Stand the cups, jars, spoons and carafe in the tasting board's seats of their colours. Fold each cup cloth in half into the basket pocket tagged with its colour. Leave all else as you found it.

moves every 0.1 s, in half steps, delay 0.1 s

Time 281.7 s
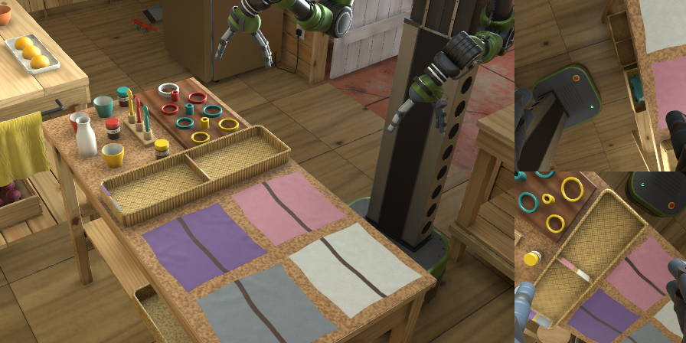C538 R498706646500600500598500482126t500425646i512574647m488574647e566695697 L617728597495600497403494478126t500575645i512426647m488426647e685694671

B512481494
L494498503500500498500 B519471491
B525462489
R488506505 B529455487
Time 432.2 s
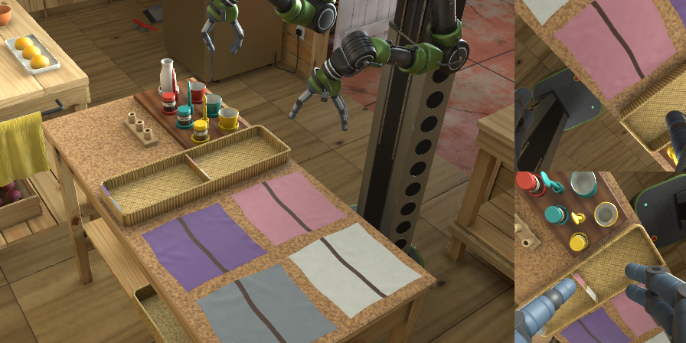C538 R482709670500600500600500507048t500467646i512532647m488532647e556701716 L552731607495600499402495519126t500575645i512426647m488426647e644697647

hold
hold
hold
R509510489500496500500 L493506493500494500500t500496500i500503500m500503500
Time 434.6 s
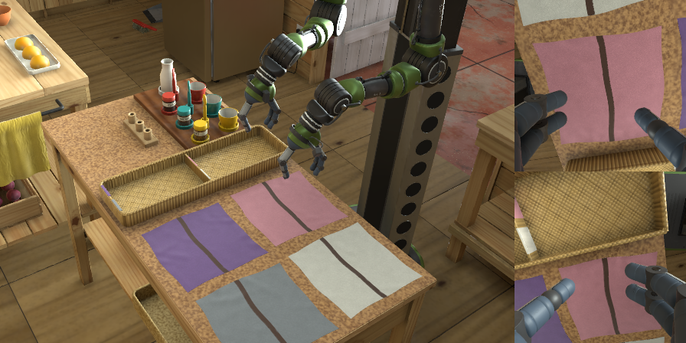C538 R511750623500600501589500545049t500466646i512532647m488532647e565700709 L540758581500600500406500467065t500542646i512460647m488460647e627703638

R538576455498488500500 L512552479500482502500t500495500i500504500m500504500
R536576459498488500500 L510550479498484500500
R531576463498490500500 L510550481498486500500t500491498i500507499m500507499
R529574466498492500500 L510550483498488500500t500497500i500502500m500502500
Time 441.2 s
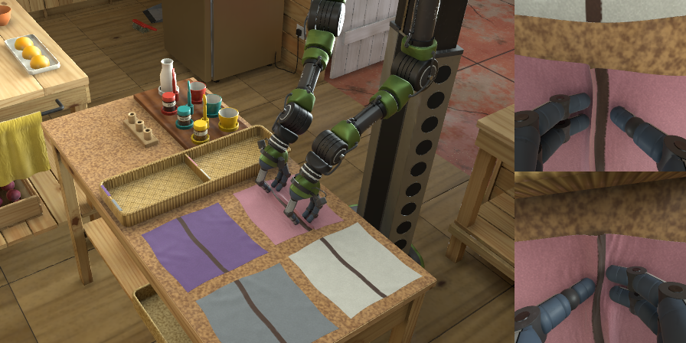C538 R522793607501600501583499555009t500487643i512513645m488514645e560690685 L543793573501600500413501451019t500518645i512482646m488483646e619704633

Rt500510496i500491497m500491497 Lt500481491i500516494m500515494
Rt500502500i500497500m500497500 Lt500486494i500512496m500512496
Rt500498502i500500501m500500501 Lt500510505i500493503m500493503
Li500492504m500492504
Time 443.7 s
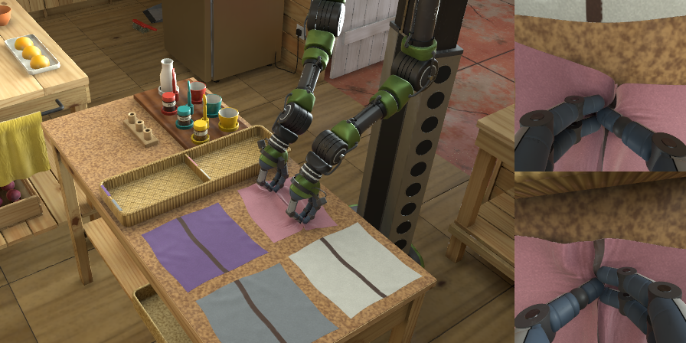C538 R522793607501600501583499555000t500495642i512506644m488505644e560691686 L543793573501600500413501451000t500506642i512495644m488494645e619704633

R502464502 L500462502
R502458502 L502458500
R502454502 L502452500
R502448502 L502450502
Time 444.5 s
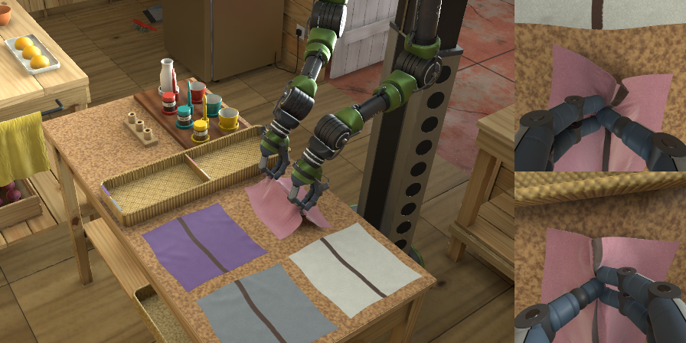C538 R522779607501600500583499555000t500495642i512505644m488505644e563695694 L543779573500600500413500451000t500506642i512495644m488494645e623703636

R502468504 L500466502
hold
hold
hold
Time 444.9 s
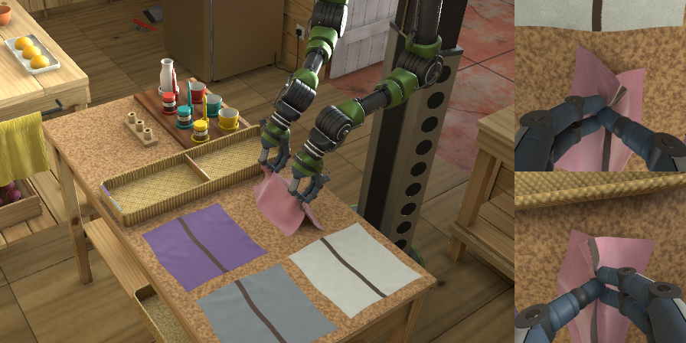C538 R522774607500600499584500555000t500495642i512505644m488505644e564696697 L543773573500600500413500451000t500506642i512495644m488494645e623703637

hold
R500486504500502500500 L498484502500502500500
R499472506500506500500 L496470502500506500500
R501456508500508500500 L494456501500508500500
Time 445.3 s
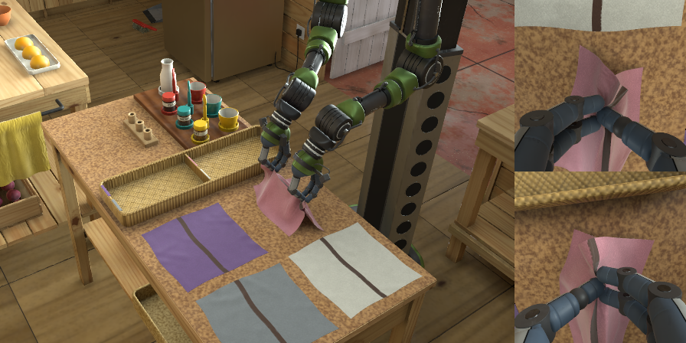C538 R522773608500600500584500555000t500495642i512505644m488505644e564697697 L543772573500600500413500451000t500506642i512495644m488494645e623703637

R503446508500510500500 L492448503500510500500
R505440509500512500500 L490442501498512500500
R505440510500514500500 L488442501498514500500
R507446513500516500500 L486446503500516500500
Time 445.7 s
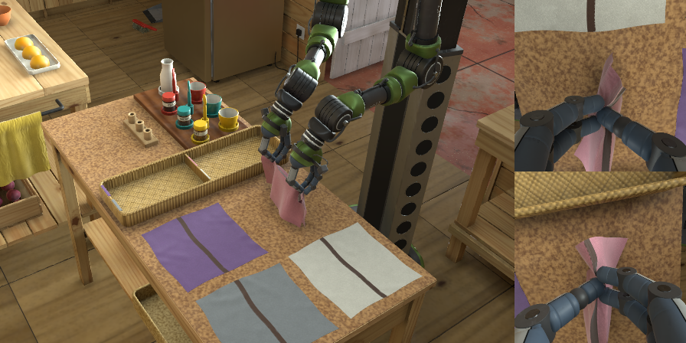C538 R522765608500600499587500550000t500495642i512505644m488505644e565697699 L541764573500600500410500456000t500506642i512495644m488494645e623703637

R507452515502518500500 L486452505500518500500
R509462515502520500500 L484462505500520500500
R507468517502520498500 L481470506500520502500
R506476521500522496500 L477476510500524502500
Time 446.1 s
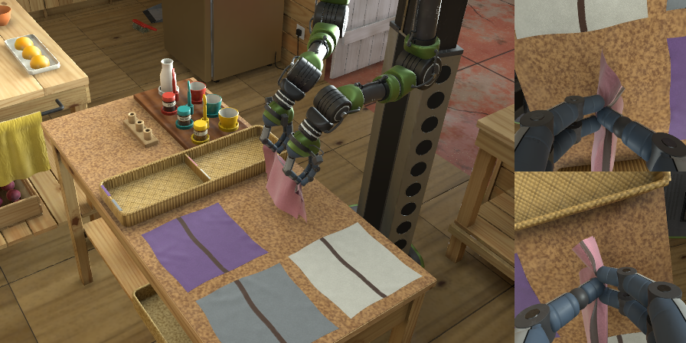C538 R524757610500600500591500541000t500495642i512505644m488505644e566698700 L538757573500600499406500466000t500506642i512495644m488494645e622703635

R506478525500524496500 L473478514500526502500
R505480529503528494500 L468480517500530502500
R505480531503530494500 L464480521500530502500
R505482533503532492500 L460482522500532502500
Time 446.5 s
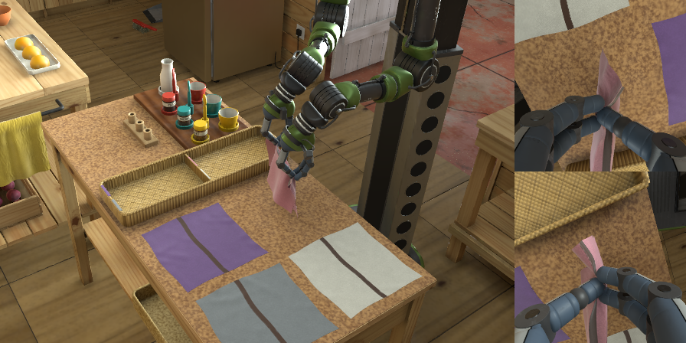C538 R524754614502600500596498528000t500495642i512505644m488505644e566698701 L534754575499600499402499480000t500506642i512495644m488494645e620704633

R503484534503532492500 L457484526500534504500
R503484534501534490500 L455484528500536504500
R503486534501534490500 L455484530500538504500
R503486534501534490500 L455486532500538504500
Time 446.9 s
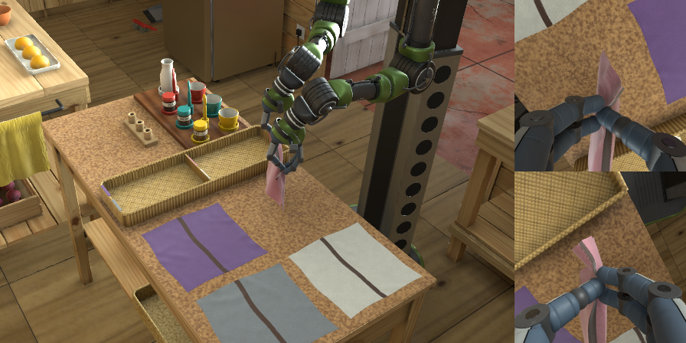C538 R525752619507600500599493510000t500495642i512505644m488505644e566699702 L527752579497600499400497498000t500506642i512495644m488494645e617704631

R503490532501534490500 L453488534502536504500
R501492530499534492500 L455492536502534504500
R501496528499532492500 L455494536502534504500
R501498528499532494500 L457496534500534502500
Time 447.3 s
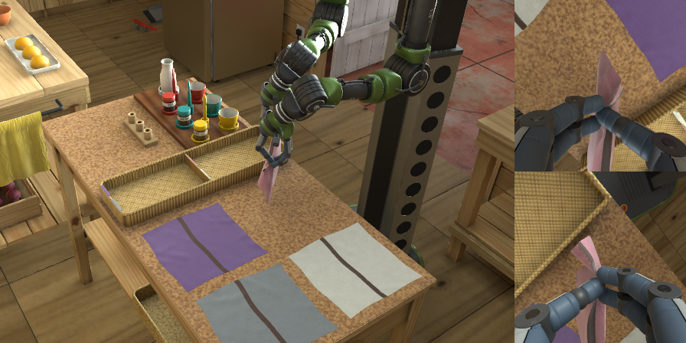C538 R525750623512599498599488492000t500495642i512505644m488504644e566699704 L519750584495600500402495518000t500506642i512495644m488494645e612704628

R502498526501532494500 L459498536502534502500
R502500524501532494500 L459498536502534502500
R502500522499532494500 L460500539502534502500
R502498522499532494500 L458498538502534504500
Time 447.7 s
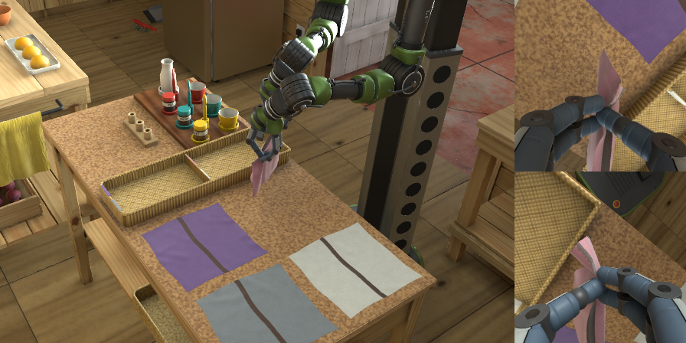C538 R526750627515599495595484474000t500495642i512505644m488504644e566700705 L513750590495600502407494536000t500505642i512496644m488494645e608704625

R502498522497534494500 L460498539502534502500
R500496522496534496500 L460496541502534502500
R500498522496532496500 L460496541502534502500
R498500524498532496500 L460496543502532502500
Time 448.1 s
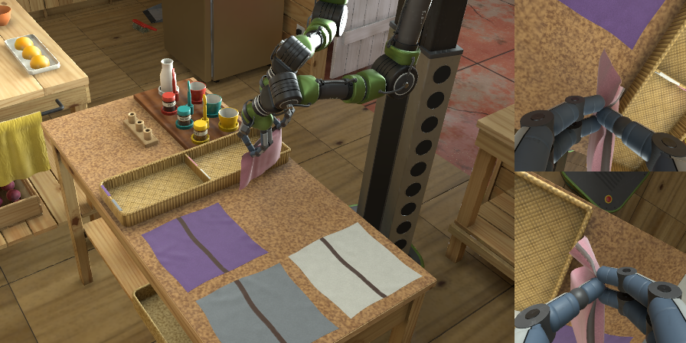C538 R526750630516598490588481457000t500495642i512505644m488504644e566700707 L506750596494600504416493553000t500505642i512496644m488494645e602703623

R496500524498530496500 L462498543502532502500
R494500522498530496500 L464498543500530502500
R494498520498528498500 L466498543500528502500
R494498520498524498500 L466496543500526502500
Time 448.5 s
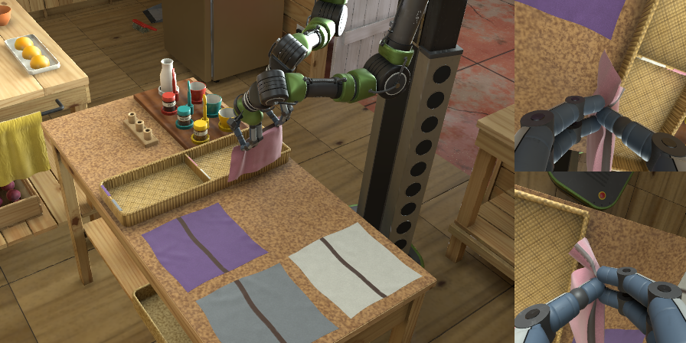C538 R525750633517598486580478444000t500495642i512505644m488504644e566701709 L500750603494600505426492567000t500505642i512496644m488494645e597703621

R492498521498522500500 L468498541502522502500
R490500523500520500500 L468498541502520500500
R490500523500518500500 L470500541500518500500
R488502525500516500500 L472502544500518500500
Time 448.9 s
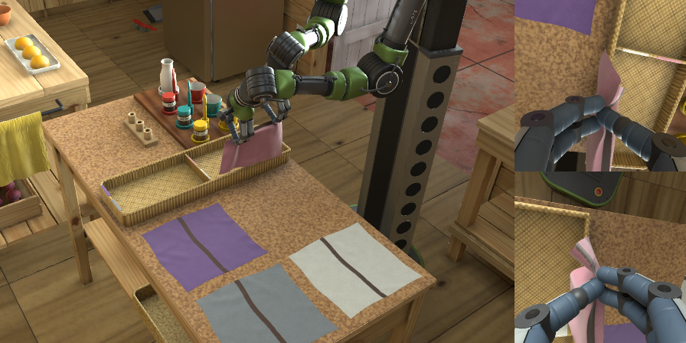C538 R523750636515597483572478434000t500495642i512505644m488504644e566701711 L495750609494600506435491576000t500505642i512496644m488494645e592701621

R486502525500516500500 L472504544500516500500
R486504527500514500500 L474504544500514500500
R486504527500512500500 L474502540500512500500
R488504523500510500500 L477502534500510500500
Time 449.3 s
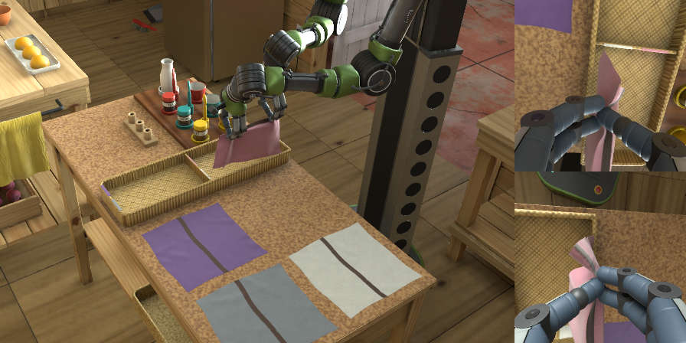C538 R521751640514597482566478429000t500495642i512505644m488504644e566702713 L490751616495600506442492581000t500505642i512496644m488494645e587700621

R490502519500510500500 L481502528502508500500
L488500519502506502500
R497500506
hold
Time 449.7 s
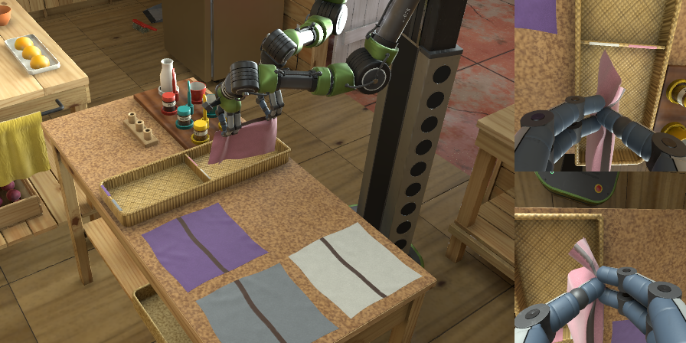C538 R519751643513597481563477425000t500495642i512505644m488504644e566702715 L487751620495600507446491584000t500505642i512496644m488494645e584699621

hold
hold
hold
hold
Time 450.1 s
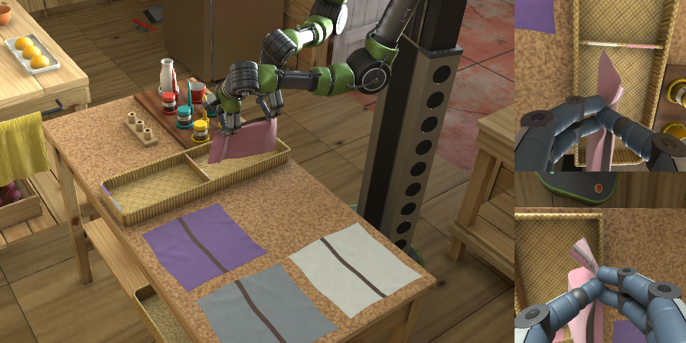C538 R519751643513597482562478425000t500495642i512506644m488504644e566702714 L487751620495600507446491584000t500505642i512496644m488494645e584699621

hold
R506506501 L504506500
R508514499 L506512497
R512522497 L510520497
R514526495 L512524495
R514530495 L514530497
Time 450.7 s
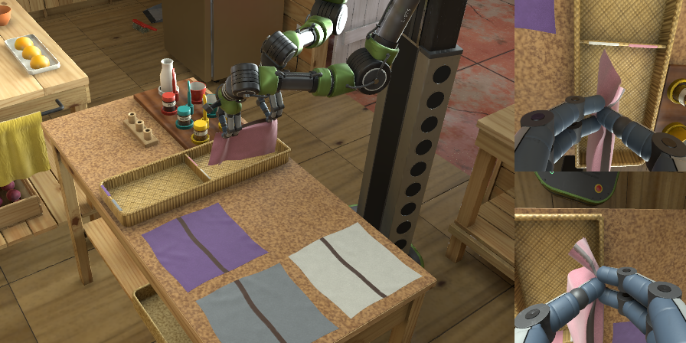C538 R520753643513597482562478425000t500495642i512505644m488504644e566702715 L487753620495600508446491584000t500505642i512496644m488494645e584699621

R512532495 L514532497
R510534497 L512534497
R508534499 L508534497498500500500
R502534504 L504534500
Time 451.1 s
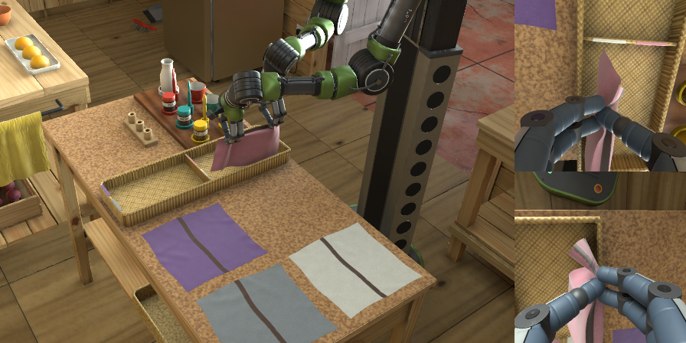C538 R522758641513597482562478425000t500495642i512506644m488504644e567702715 L489758619495600507446491584000t500505642i512496644m488494645e586700621

R497534510 L499534508
R491534515 L493534515
R486536521 L486534523
R482536524 L484534527
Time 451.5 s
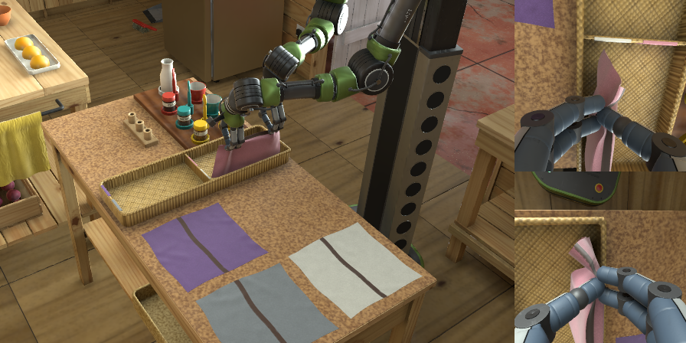C538 R521764642513597482562478425000t500495642i512506644m488504644e567702715 L489764620495600507446492584000t500505642i512496644m488494645e585700621

R481536528 L481534528
R481534528 L481534530
R483532529502502502500 L481532530
R485532529504502504500 L481530528502500502500
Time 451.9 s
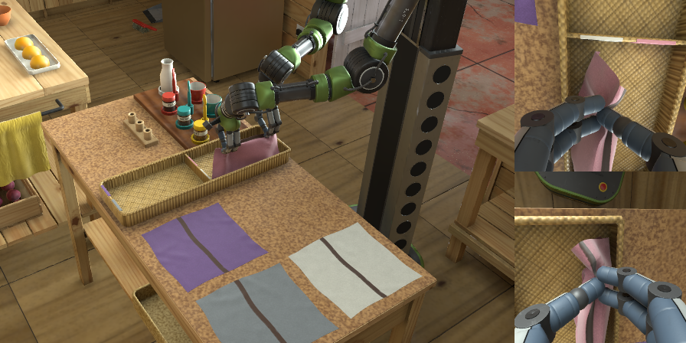C538 R518770646513597481563477425000t500495642i512506644m488504644e567702717 L486770624495600507446492584000t500505642i512496644m488494645e582699622

R485530529506502505500 L484530527
R485530529508504505500 L484530527
R484530527508504505500 L484530527502500502500
R482530526507504507500 L483528529
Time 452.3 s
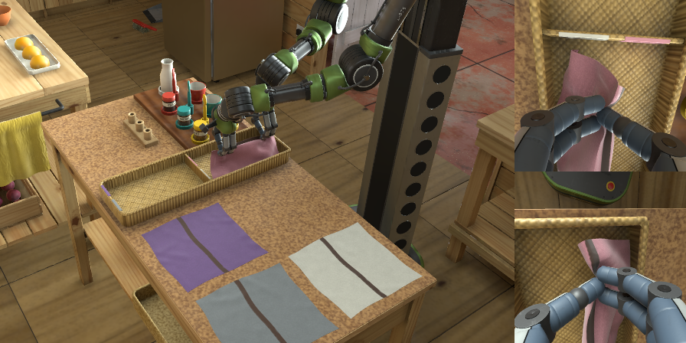C538 R516775651511598484562480424000t500495642i512506644m488504644e567703718 L483775628495600507446491584000t500505642i512496644m488494645e578697623

R482530526507504507500 L484528527
R484530527508504505500 L484526525502500502500
R486528527508502505500 L484528525
R486528527508502505500 L486528523
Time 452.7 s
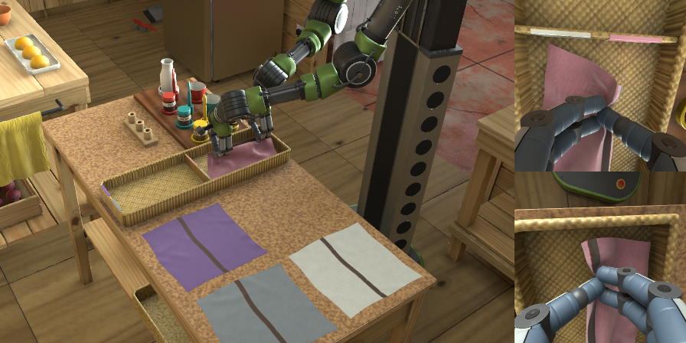C538 R513780655508599488561485422000t500495642i512506644m488504644e566703718 L480780632494599508446490584000t500505642i512496644m488494645e574696623

R486528523506502505500 L486528523
R486528521506502505500 L488528521502500502500
R488524519506502505500 L488524521
R490522517 L490522517
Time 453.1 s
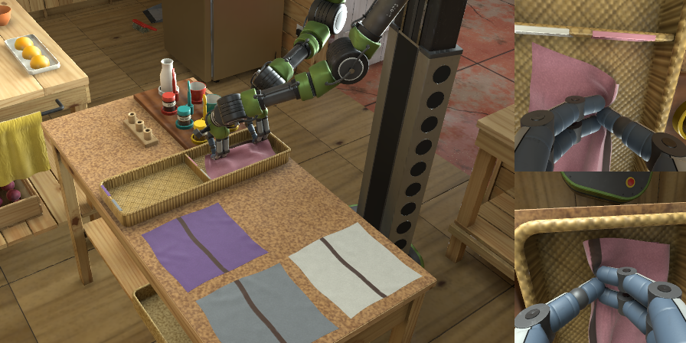C538 R510785659506599491560490421000t500495642i512506644m488504644e565702717 L478784636494599509446489583000t500505642i512496644m488494645e569693624

R493518515504500504500 L491516513
L497510510
R499504506502500502500
hold
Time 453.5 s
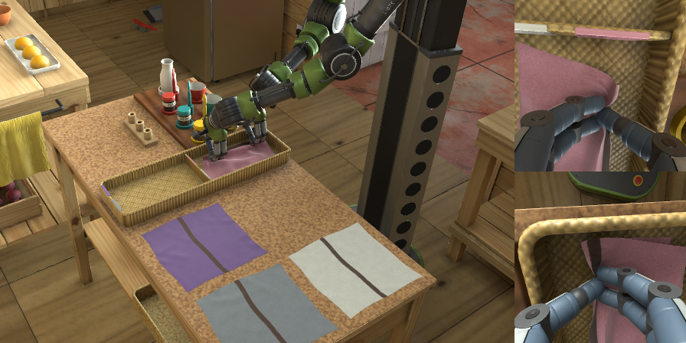C538 R508788661504600494560493420000t500495642i512506644m488504644e565702717 L476788638493599510446488583000t500505642i512496644m488494645e564691624

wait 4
R502500500
hold
L502498500
hold
hold
R502498498t500511495i500490496m500492497 L502500500t500489495i500509496m500510496
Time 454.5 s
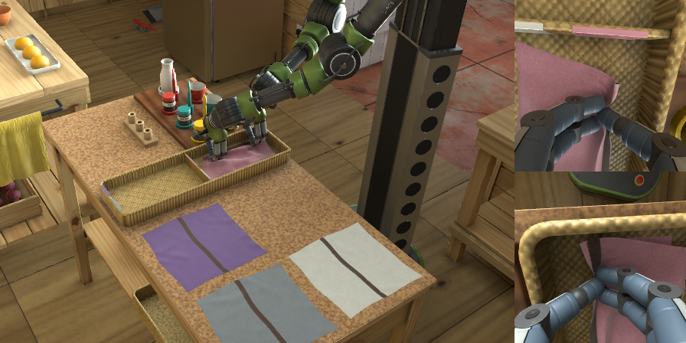C538 R508788661504600494560493420000t500495642i512506644m488504644e565702717 L476788639493599510446488583000t500505642i512496644m488494645e564690624

Rt500502499i500498499m500499499 L502500498t500497499i500501499m500502499
R502498496t500491503i500507502m500509502 Lt500508502i500491501m500493501
R504498496t500489503i500508502m500510502 L502498496t500510503i500490502m500491502
R504498496t500484503i500514502m500514502 L504496496t500516503i500486502m500487502
R504496496t500493502i500507501m500506501 L504494496t500508502i500493501m500493501
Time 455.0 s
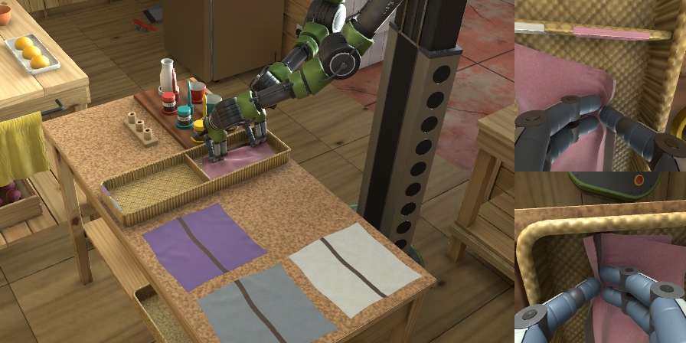C538 R509788661504600494560493420004t500489644i512510646m488510645e565702716 L476788638493599510446488583004t500511644i512490645m488490645e564690624

R504488496t500494500i500507500m500506500 L506488499t500506501i500494501m500494501
R504478496t500496500i500504500m500504500 L506478499t500503500i500496500m500496500
R504464498t500497500 L506466499
R504454498t500496500i500504500m500504500 L504452496t500503500i500496500m500496500
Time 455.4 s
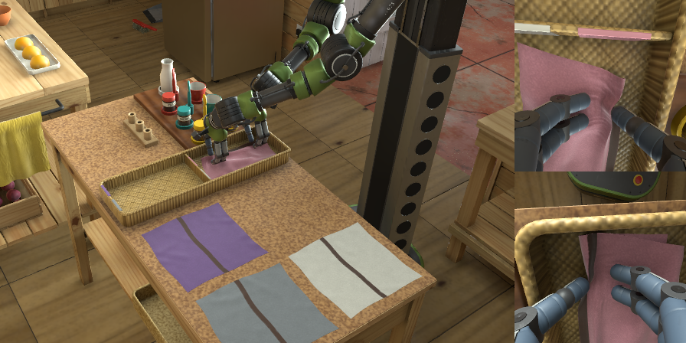C538 R509787660504600494560493420022t500480645i512519647m488519646e565702716 L477787638493599510446488583022t500520646i512481647m488481647e566691624

R507442495498500498500t500496500i500504500m500504500 L507442493t500504500i500496500m500496500
R511434489496500498500t500496500i500504500m500504500 L509432489t500504500i500496500m500496500
R516424483494498495500t500495500i500506500m500506500 L514422483t500506500i500494500m500494500
R518418480492498495500i500504500m500504500 L516416481498500498500t500504500i500496500m500496500
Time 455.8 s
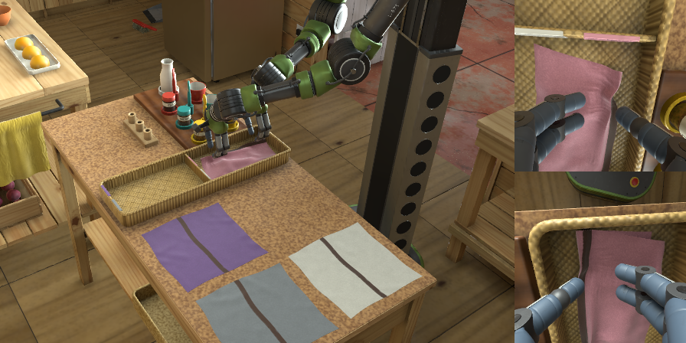C538 R510779659504600493560492420031t500475645i512523647m488523646e566703718 L477779637493599510446488583031t500524645i512477647m488477647e572695624

R518422480493498493500t500494500i500506500m500506500 L518422482t500506500i500494500m500494500
R516436483494498495500t500496500i500504500 L518434482
R511458489496498496500 L513456487498500498500
hold
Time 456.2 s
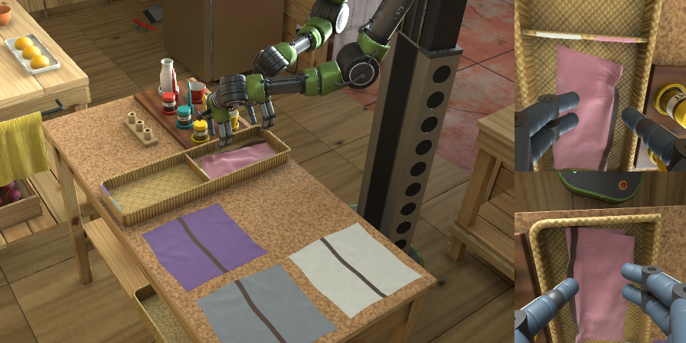C538 R512766656507599489560487421043t500469646i512529647m488529647e567703719 L479766634493599509446489584043t500531645i512471647m488471647e577697624

hold
hold
hold
R501514506502502502500 L497514510t500497500i500503500m500503500
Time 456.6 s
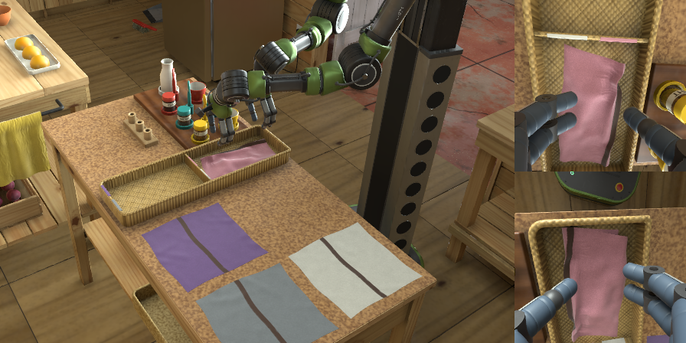C538 R513764655508599489561486422045t500469646i512530647m488530647e567703719 L480764633494599508446490584045t500532645i512469647m488469647e578698624

R501530512504502502500 L494532518t500495499i500504499m500504499
R498546518506504505500 L492550527t500497500i500503500m500504500
R498556520508504505500 L489558531t500495500i500505500m500505500
R496558520508504505500 L487560531m500505500
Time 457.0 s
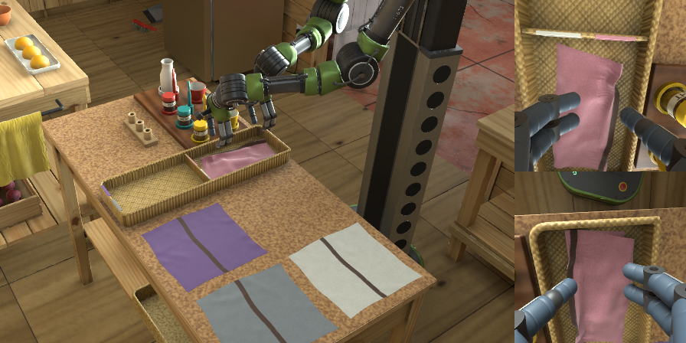C538 R513769657507599491560489421045t500469646i512531647m488530647e568703719 L479769635494599508446490584038t500528645i512473646m488473647e577697624

R498556518506504505500 L488556527t500496500i500505500m500505500
R499552514506504505500 L492552521i500501500m500502500
R499548512506504505500 L495544516498498502500t500493498i500505499m500505499
R499544508 L499540512t500497500i500503500m500502500
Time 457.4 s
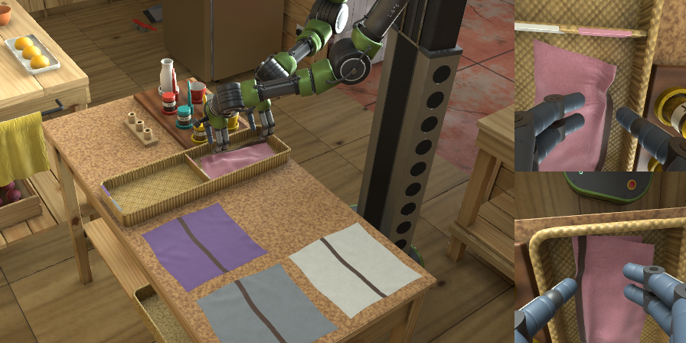C538 R512778659504600494558493419045t500469646i512531647m488530647e567703719 L477778639495599508446490584030t500524645i512477646m488478647e571695625

R501538506504502504500 L499536508496498504500t500496499i500504499m500504499
R501534506 L499532506t500501501i500501500m500501500
R501528506502502502500 L500526504496498502500t500496499i500503499m500504499
R501518506 L500516502t500502501i500499501m500499501
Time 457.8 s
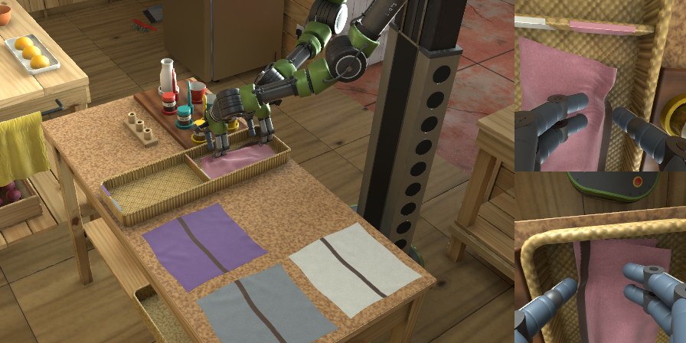C538 R512784660502600496557496418045t500469646i512531647m488530647e566702717 L477784641493600506445491583023t500520645i512480646m488481646e569693626

Lt500496499i500503500m500503500
R502504502 Lt500502501i500499501m500498501
hold
hold
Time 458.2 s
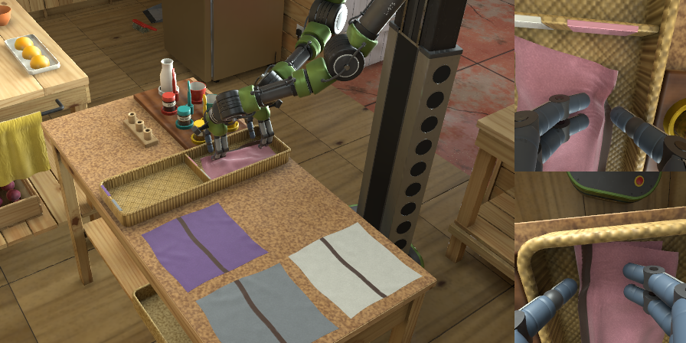C538 R512786661502600497557496418045t500469646i512531647m488530647e566702717 L476786641493600505445492583021t500519645i512481646m488482646e567692626

R502498500
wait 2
R502504500 L502504500t500499500i500501500m500501500
R502510500 L502510500t500497500i500503500m500503500
R502516500502500502500 L500516500t500495499i500504499m500504499
R504520500 L500520500498500498500t500497500i500503500m500503500
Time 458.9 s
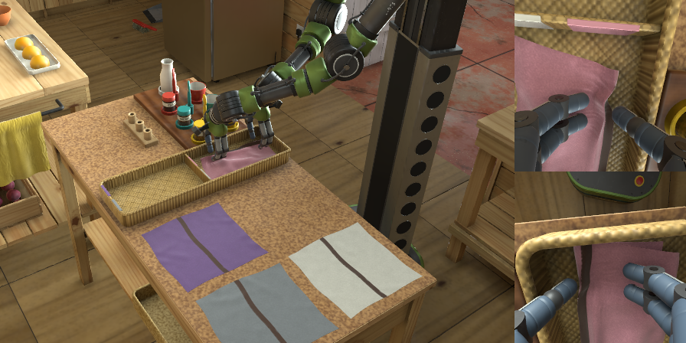C538 R512787661502600497557496418045t500469646i512531647m488530647e566702716 L476787641493600505445492583022t500520645i512481647m488481647e567692626

R504520500 L500520502t500495499i500504499m500505499
R502518498 L500516502t500500501i500501500m500501500
R502512500 L502510502
L502504500
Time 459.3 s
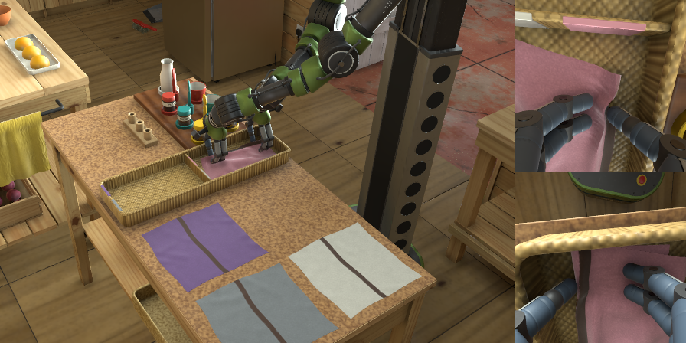C538 R512790661501600498557497418045t500469646i512531647m488530647e565702715 L476790641494600505445493583013t500515645i512485646m488485646e563690626

Lt500501500
hold
hold
Rt500503500i500496500m500497500
